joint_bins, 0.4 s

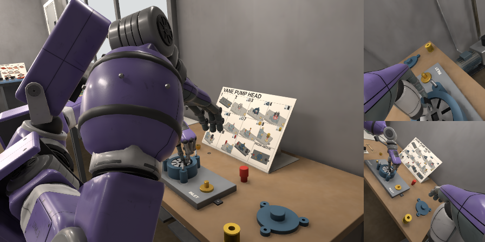R joints 149 85 -59 122 -66 101 -158, 331 -300 324, 0 -1 -100, 91 42 -1, 96, tips 16 -32 111, 21 125 112, 4 125 113, -13 126 109. L joints 131 45 -100 96 121 -55 -42, 523 77 93, 1 -3 -100, -12 99 -4, 6, tips 15 -32 124, 16 -60 125, 6 -45 63, -10 -43 56. Torso joints 355. Base. Camera 104 -717 517, 44 85 -30, 87 -48 -7

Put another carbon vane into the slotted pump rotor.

128 128 128 128 128 128 128 255 128 128 128 128 128 128 128 128 128 128 128 128 125 128 128 128 126 130 127 0 128 128 128 128 128 128 128 128 128 128 128 128 128 128 128 128
